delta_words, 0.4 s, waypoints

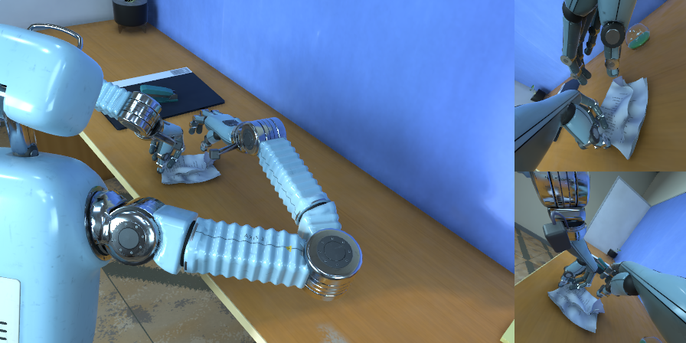R -58 669 996, -17 98 11, -45 -18 88, 49, tips 21 103 116, 26 167 120, 5 169 122, -16 189 107, -35 167 91. L -160 735 1033, -17 98 -11, -31 -16 -94, 8, tips 16 -63 127, 24 -95 126, 5 -79 114, -11 -78 110, -23 -80 98. Camera 750, 5 58 81, 100 -9 0

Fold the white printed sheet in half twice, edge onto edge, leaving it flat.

R right 0 tipaway 0 open 12t501500499i501514491m500508499r500499500l498504494 L left 1 down 4 near 1 tipaway 1 open 1t500500500i500498502m500499501r500500500l500500500
